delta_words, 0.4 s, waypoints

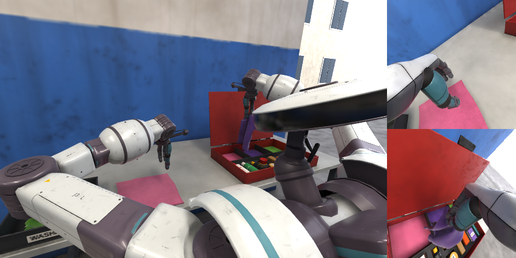R 345 229 1138, 0 100 0, 44 -1 90, 0, tips 21 42 153, 30 53 151, 4 61 155. L -135 429 864, 3 100 1, 35 0 -94, 65, tips 21 -15 154, 30 -101 155, 6 -100 155. Base. Camera 1361, 1 28 96, 100 -2 0

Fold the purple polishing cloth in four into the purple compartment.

R right 0 open 1t503523491i498490495m502491495 L right 0 tipaway 0 close 1t500501500i500499500m500500500 B500500500
